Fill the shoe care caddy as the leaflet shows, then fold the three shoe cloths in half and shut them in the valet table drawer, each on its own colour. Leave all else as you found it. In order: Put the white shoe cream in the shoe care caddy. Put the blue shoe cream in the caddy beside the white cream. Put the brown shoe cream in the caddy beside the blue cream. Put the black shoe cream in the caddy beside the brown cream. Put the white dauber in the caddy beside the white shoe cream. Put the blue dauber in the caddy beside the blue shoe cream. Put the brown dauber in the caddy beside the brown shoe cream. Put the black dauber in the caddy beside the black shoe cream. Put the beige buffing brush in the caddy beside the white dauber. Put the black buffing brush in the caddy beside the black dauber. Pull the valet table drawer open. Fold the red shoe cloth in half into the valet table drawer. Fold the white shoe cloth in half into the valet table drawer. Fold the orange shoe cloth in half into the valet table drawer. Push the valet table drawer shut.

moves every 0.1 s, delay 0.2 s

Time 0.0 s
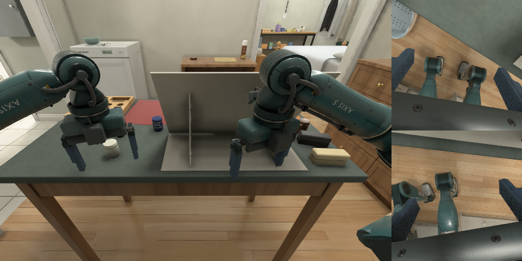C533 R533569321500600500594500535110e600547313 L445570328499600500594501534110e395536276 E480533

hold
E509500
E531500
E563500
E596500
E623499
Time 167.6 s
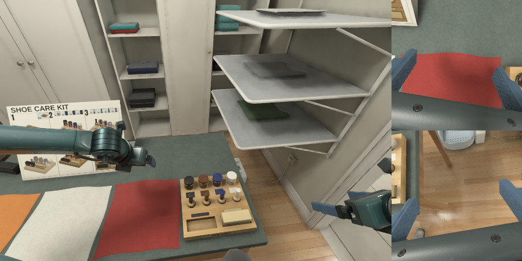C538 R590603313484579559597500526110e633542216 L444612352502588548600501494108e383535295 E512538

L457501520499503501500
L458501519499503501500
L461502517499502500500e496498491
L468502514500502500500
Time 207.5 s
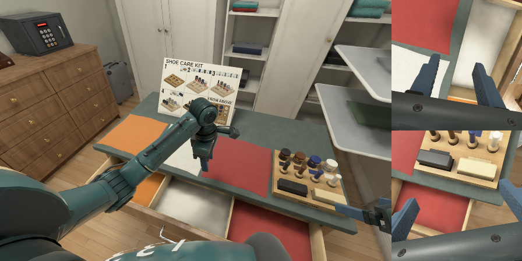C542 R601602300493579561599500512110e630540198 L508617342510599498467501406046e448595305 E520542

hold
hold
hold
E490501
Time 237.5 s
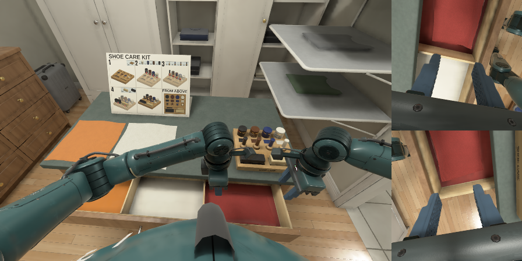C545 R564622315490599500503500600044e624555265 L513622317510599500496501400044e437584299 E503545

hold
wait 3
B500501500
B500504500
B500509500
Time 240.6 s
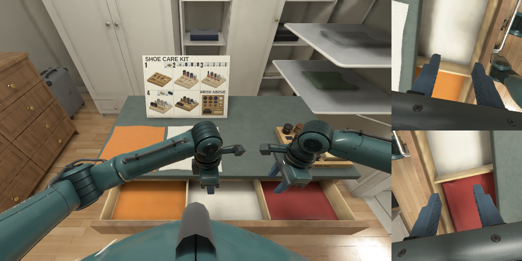C545 R560622318490599500499500600044e623555271 L510622317510599501500501400044e434584296 E500545

hold
R494501507 L495501507
R487502515 L489501514
R481502523 L482501523
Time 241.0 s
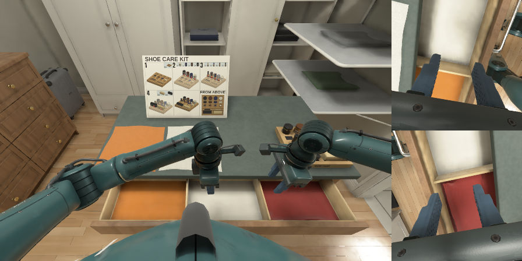C545 R560622318490599500499500600044e623555271 L510622317510599501500501400044e434584296 E500545

R478502529 L477502528
R475503532 L473503532
R474503532 L473504533
R474502533 L473505534
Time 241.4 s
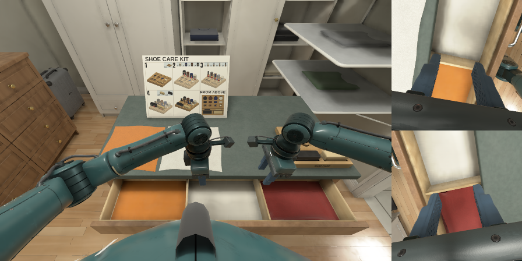C545 R553623328490599500499500600044e616559280 L502623326510599501500501400044e429582297 E500545

R474502534 L474504535
R475502533 L474503534
R475502533 L474503534
R474503534 L474503534
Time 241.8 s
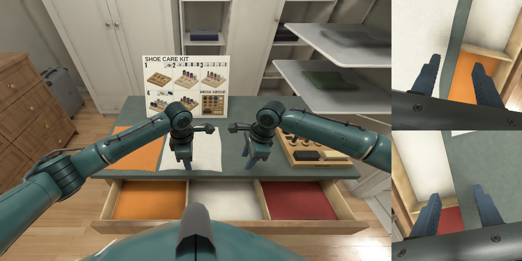C545 R541624342490599499499501600044e603562292 L490625341510599501500501400044e423579299 E500545

R473503534 L474504534
R474503532 L474504534
R475505530 L476504532
R480508527 L481507528
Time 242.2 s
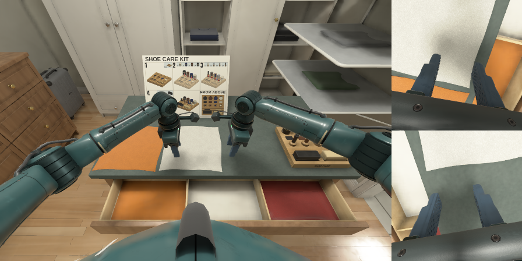C545 R530625357490599499499501600044e587564302 L479626356510599500500500400044e422574301 E500545

R486512524 L487511524
R492516520 L492515519
R496519516 L495518515
R499518512 L497517511
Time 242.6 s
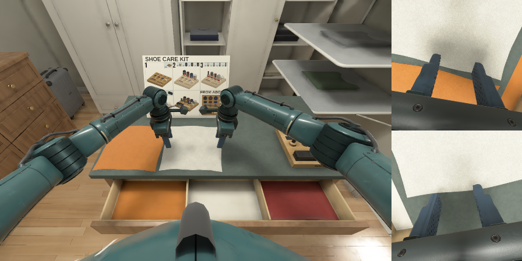C545 R521629368490599499499501600044e570563308 L470630369510599500500500400044e426571304 E500545

R499514508501501500500 L498514508
R500508504 L499508504
hold
hold
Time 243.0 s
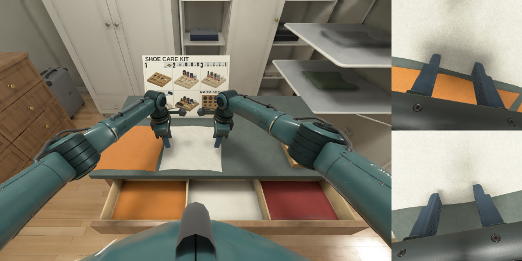C545 R519636374490599500499500600044e559565309 L468637374510599501500500400044e433570306 E500545

hold
R500506499 L501506500
R500512498 L503511500
R500512499 L503512499
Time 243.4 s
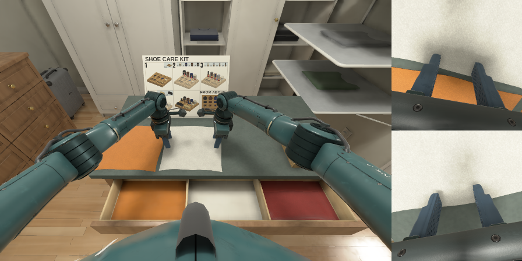C545 R519637374490599500499500600044e559565309 L468638374510599501500501400044e434570306 E500545

R500508500 L502509499
R500506500 L500506500
R500506500 L500505501
L500503501
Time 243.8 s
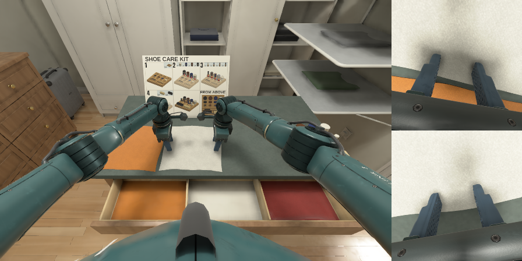C545 R519641374490599500499500600044e557567308 L469642374510599501500501400044e437571306 E500545

hold
hold
hold
R500501501500500500493 L500502501500500500493
hold
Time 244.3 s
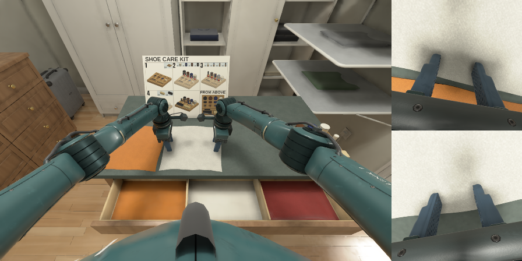C545 R519642374490599500499500600044e556567308 L469643374510599501500501400044e438571306 E500545

hold
R500501500
R500501500500500500494 L500503500500500500495
hold
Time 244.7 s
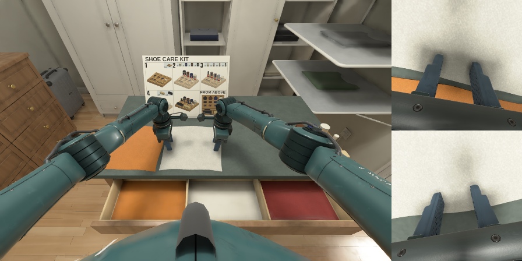C545 R519642374490599500499500600037e556567308 L469643374510599501500501400038e438570306 E500545

hold
hold
R500501501500500500495 L500502499500500500493
hold
hold
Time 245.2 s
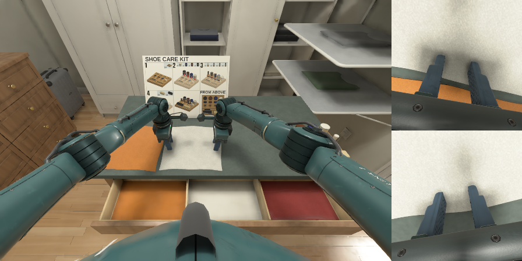C545 R519642374490599500499500600027e556567308 L469643375510599501500501400028e438570306 E500545

hold
R500501500500500500494 L499503500499500500495
hold
L500502500500499500500
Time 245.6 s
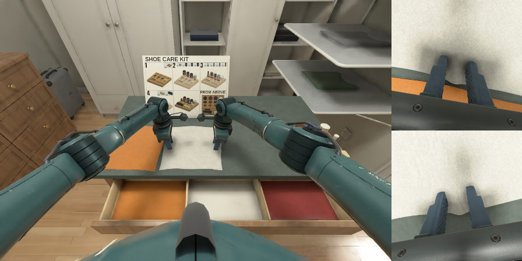C545 R519642374490599500499500600022e556567308 L469643374510599501500501400022e437571306 E500545

hold
hold
hold
R500501501500500500495 L499503500500500500494
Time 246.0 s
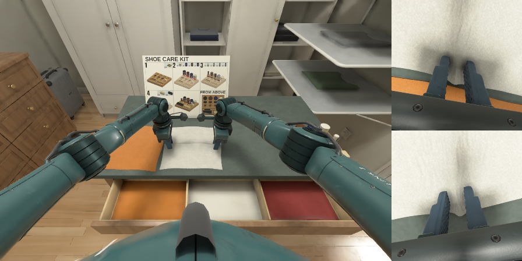C545 R519642374490599500499500600021e556567308 L469643374510599501501501400021e438571306 E500545

hold
L499503499
hold
R500501500500500500494 L499503499499500500494
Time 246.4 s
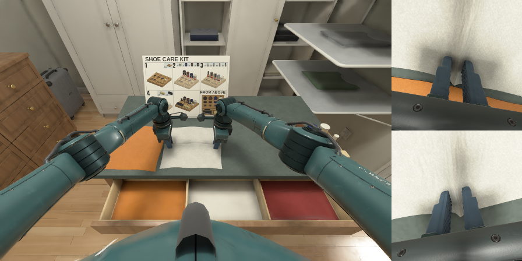C545 R519642374490599500499500600016e556567308 L469643375510599501501501400016e438571306 E500545

hold
hold
hold
R500501500500500500497 L499503498499500500497
hold
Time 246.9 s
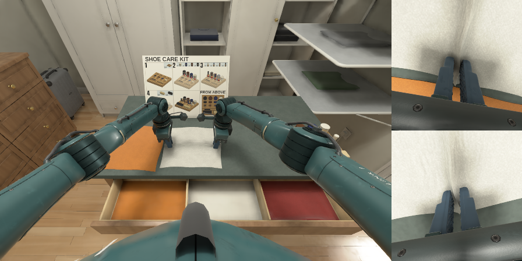C545 R519642374490599500499500600010e556567308 L469643375511599501501501400010e438571306 E500545

hold
hold
R500501501500500500495 L500503499500500501495
hold
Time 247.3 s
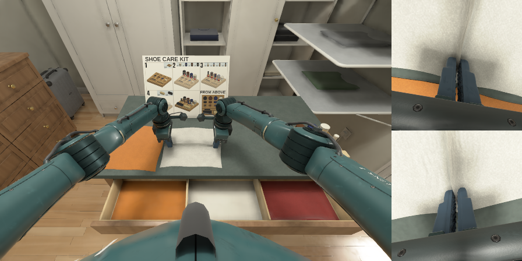C545 R519642374490599500499500600005e556567308 L469643375511599501500501400005e438571306 E500545

hold
L499503499499500500500
hold
hold
hold
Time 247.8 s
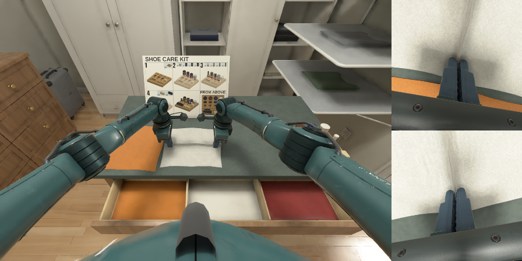C545 R519642374490599500500500600002e556567308 L469643375510599501500501400002e438571306 E500545

hold
R501494499 L500496498
R501486499 L500488497
R501481499e513491503 L501482498
R500480499e511489504 L500479498
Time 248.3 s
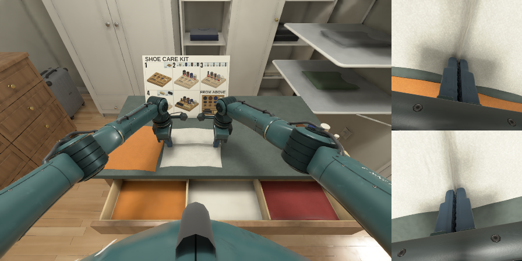C545 R520641374490599500500500600002e557567308 L469641374510599501500501400002e437571305 E500545

R500480500 L500479498
R500480499 L500480497
R500479498 L500479496
R500480496 L499479496
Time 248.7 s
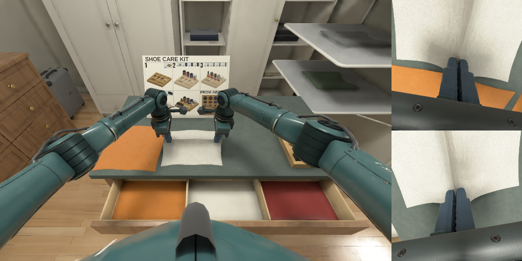C545 R520632373490599500500500600002e562563309 L470633373510599501500501400002e432570306 E500545

R500479496 L499478496
R500477496 L499478495e488492501
R500477495 L500477495
R500477493 L500477494
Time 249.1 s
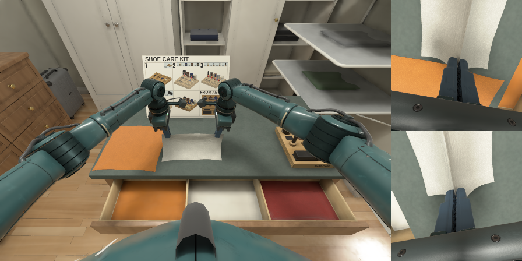C545 R520623372490599500499500600002e567560310 L469623371510599501500501400002e427568306 E500545

R501478490 L500478491
R502480486 L501479487
R503485478 L504485478
R505490470 L506491470
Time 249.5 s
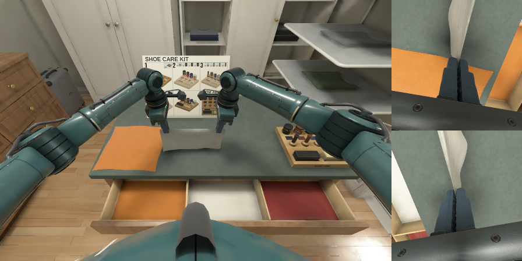C545 R520613368490599501499499600002e573557310 L469613368510599501500501400002e422565306 E500545

R507495462e531502488 L507496464
R508499458e532502486 L508499460
R511501457 L510502456
R513502458 L512503456
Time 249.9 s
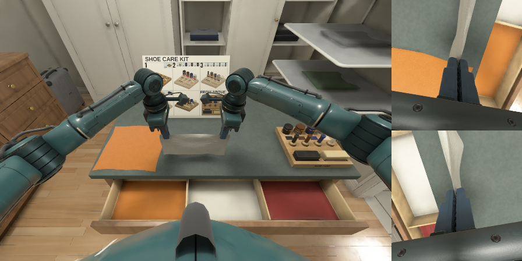C545 R522608354490599501500499600002e584557306 L472609354510599501500501400002e415568302 E500545

R518502461 L517503460
R524503466 L523503465
R530505475 L530504474
R534506485 L534505483
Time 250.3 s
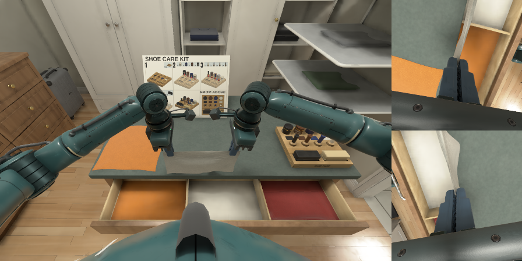C545 R529609337490599501499499600002e598558298 L479610336511599501501501400002e411574297 E500545

R536507493 L536505492
R536506497 L535504498
R530505498 L529503500
R521504499 L520503500
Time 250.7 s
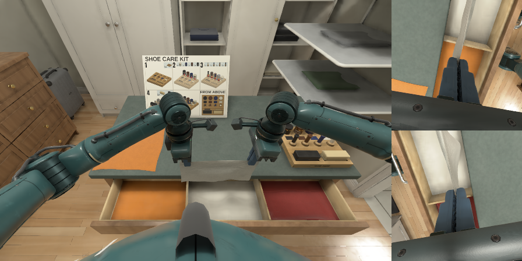C545 R544611331489599500500500600002e610557288 L493612330510599500500500400002e421577299 E500545

R510502500 L510502500
hold
hold
R500500500
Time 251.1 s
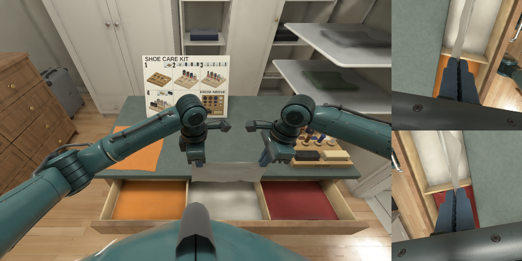C545 R551613330489599500499500600002e615556282 L501613330510599501500501400002e429577301 E500545

hold
hold
hold
hold
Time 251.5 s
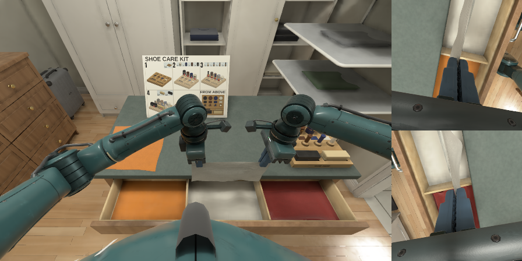C545 R551613330490599500499500600002e615556282 L501613330510599501500501400002e429577301 E500545

hold
R500509501 L500508502
R500518502 L500518503
R500524503 L501525503
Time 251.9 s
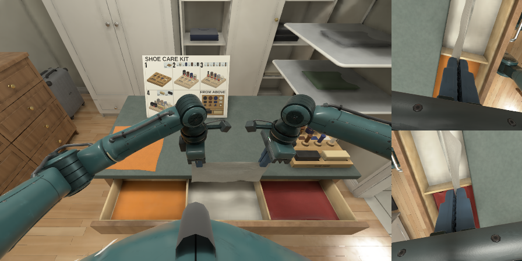C545 R551613331490599500500500600002e615556282 L501613330511599501500501400002e429578301 E500545

R500527503 L501528502
R501528503e496507501 L501529502
R501529503 L500529503
R501528504 L501528504
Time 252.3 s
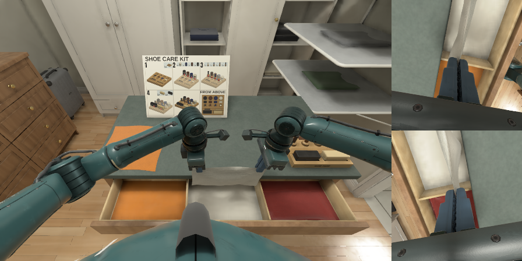C545 R551624332490599500499500600002e614560282 L501624331510599500500500400002e429581299 E500545

R500528503 L501528504
R500525502 L500525503
R500523501 L500523502
R500518499 L500518499
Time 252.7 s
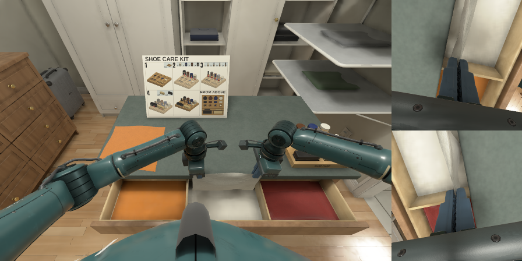C545 R551636333490599500499500600002e611564283 L501637332510599500500500400002e430584296 E500545

R499513496 L500513496
R500510492 L500510491
R500509489 L500509488
R500509487 L500509487
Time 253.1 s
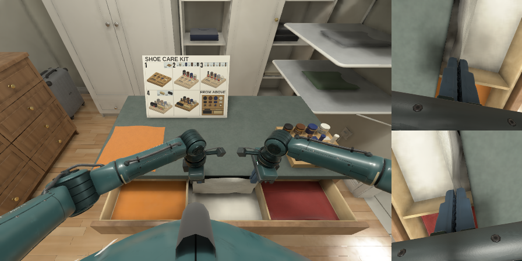C545 R551644332490599500499500600002e610568282 L501644332510599501500501400002e431587294 E500545

R501509486 L500510487
R501510487 L499511487
R500512488 L499512488
R500513489 L500513488
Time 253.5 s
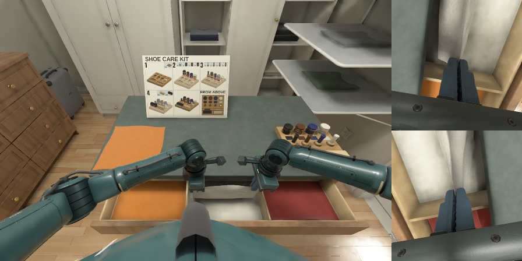C545 R552648326490599500499500600002e611569280 L502648326510599501500501400002e430589291 E500545

R500513489 L500513489
R500514489 L500513488
R500514488 L500513488
R500513488 L500512488
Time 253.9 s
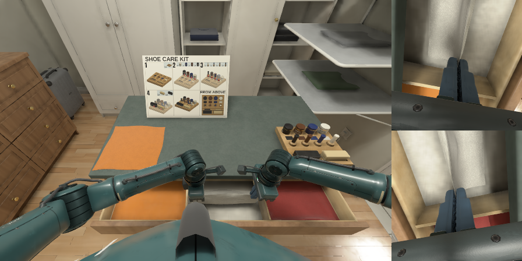C545 R551654321490599500499500600002e612571277 L501654321510599501500501400002e429592288 E500545

R500512488 L500512488
R500512488 L500512489
R500512488 L499513488
R500512487 L499512488
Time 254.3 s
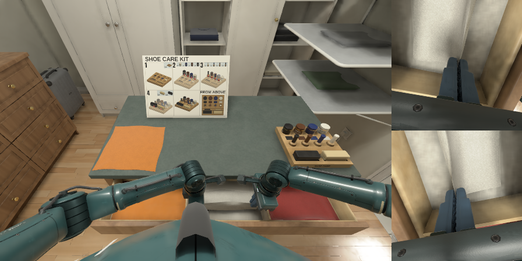C545 R552659316490599500499500600002e612573275 L501660315510599501500501400002e428595285 E500545

R501512488 L500512488e498503496
R501512490 L500511490
R501510492 L500510493
R500509493 L499510494
